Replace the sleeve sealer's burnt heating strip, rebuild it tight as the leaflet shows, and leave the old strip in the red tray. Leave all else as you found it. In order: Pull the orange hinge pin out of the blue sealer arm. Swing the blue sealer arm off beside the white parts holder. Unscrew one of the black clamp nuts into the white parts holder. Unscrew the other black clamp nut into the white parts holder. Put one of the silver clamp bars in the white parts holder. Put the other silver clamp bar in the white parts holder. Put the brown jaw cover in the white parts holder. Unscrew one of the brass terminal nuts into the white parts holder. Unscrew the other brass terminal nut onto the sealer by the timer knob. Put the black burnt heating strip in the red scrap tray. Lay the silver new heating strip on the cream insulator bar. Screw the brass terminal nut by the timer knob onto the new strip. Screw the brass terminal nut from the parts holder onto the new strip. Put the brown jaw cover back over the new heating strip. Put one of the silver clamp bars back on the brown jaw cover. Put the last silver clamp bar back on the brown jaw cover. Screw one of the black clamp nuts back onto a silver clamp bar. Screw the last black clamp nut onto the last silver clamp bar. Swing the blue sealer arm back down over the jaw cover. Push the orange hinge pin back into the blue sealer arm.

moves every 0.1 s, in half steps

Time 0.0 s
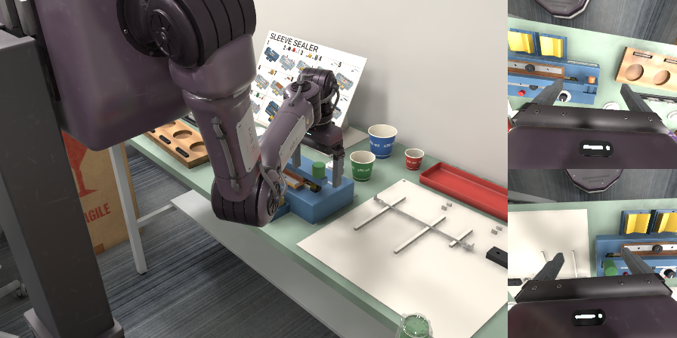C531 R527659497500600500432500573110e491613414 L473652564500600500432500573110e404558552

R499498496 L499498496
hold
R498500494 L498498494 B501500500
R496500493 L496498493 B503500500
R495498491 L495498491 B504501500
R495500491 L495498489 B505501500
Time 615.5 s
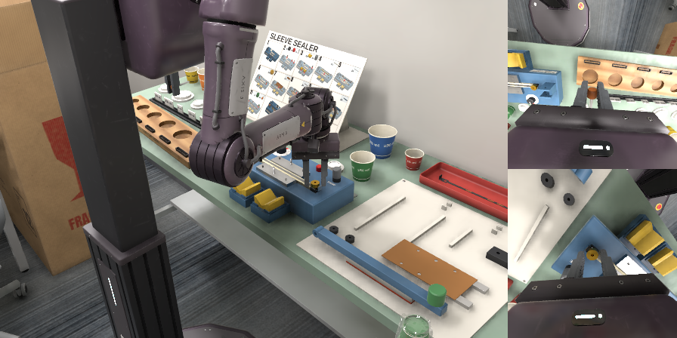C531 R529677516501600499400501505029e481611441 L437642586500600500436500577017e371544602

hold
hold
hold
R499500496500476500500
R497500497500450500500
R497500497500428500500
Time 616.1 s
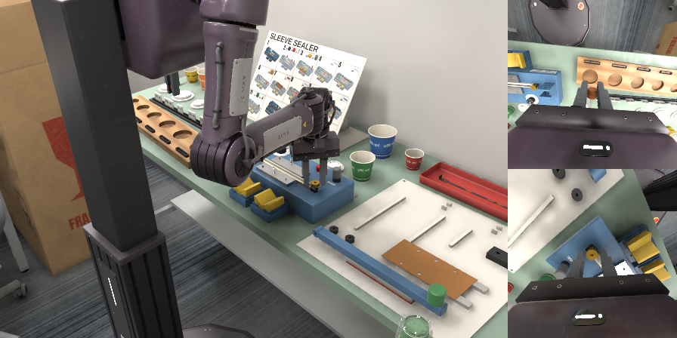C531 R528677516501600499402501480029e482611440 L437642586500600500436500577017e371544602

R496500495500414500500
R496500495501408502500
R499498496501408502500
R497498497500408500500
R496500495500410500500
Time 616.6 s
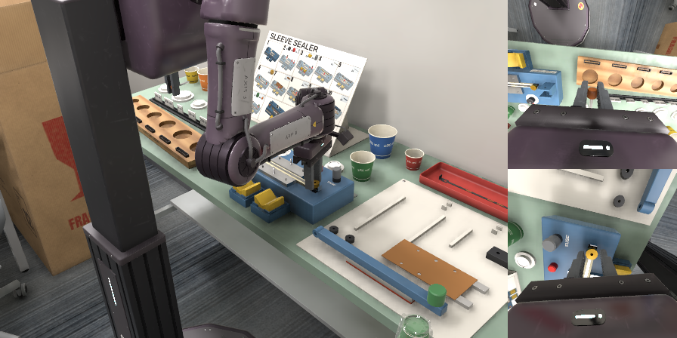C531 R527677516501600500446500416029e484611441 L437642586500600500436500577017e371544602

R498500494498424501500
R501500496499442502500
R501500496501468502500
R499498498502490499500
hold
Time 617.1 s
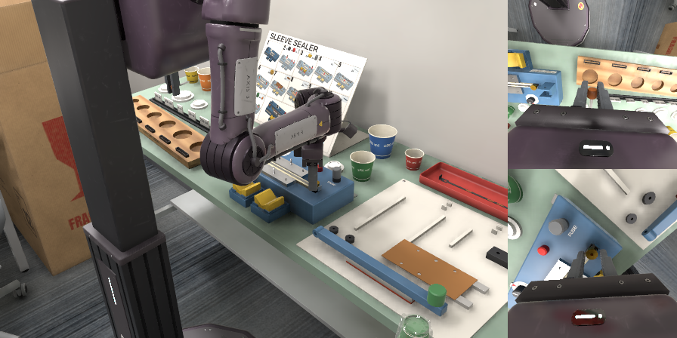C531 R527677516501600500488500401029e486612443 L437642586500600500436500577017e371544602

hold
R499500498500500500471
hold
hold
hold
hold
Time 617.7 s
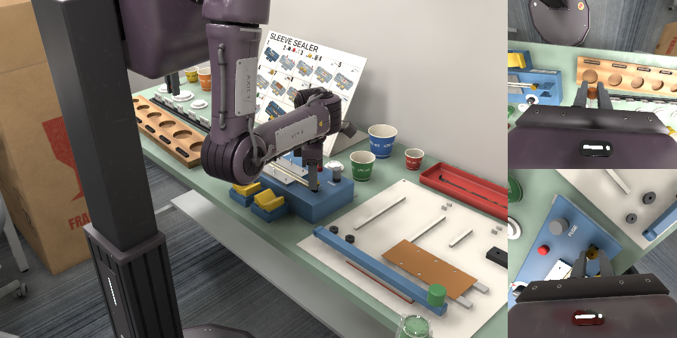C531 R527677516501600500488500401021e486612443 L437642586500600500436500577017e371544602

hold
hold
hold
R499498496500520500500
R499498498500542500500
R499498498500558500500
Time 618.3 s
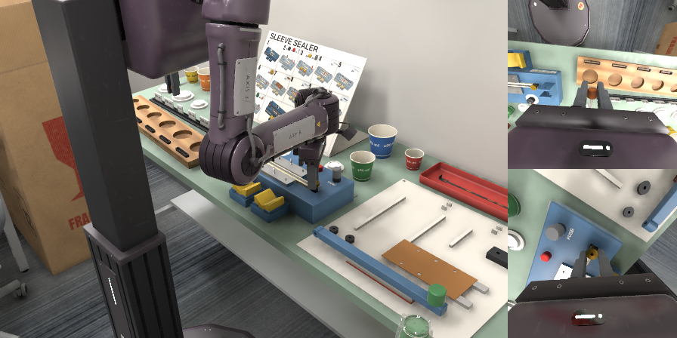C531 R527677516501600500468500405021e485612442 L437642586500600500436500577017e371544602

R501500498500570500500
R501500498500574500500
R501500498500576500500
R501500498502576499500
R503500497502576499500
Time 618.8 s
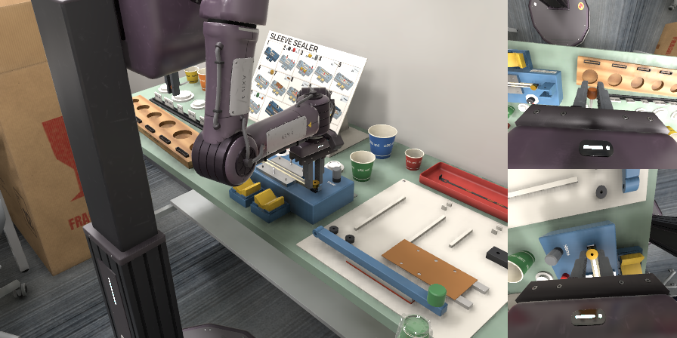C531 R528677517501600500414500449021e482611441 L437642586500600500436500577017e371544602

R503498497500574500500
R503498497500572500500
R503498497499564498500
R503498495499548498500
R501498496500526500500
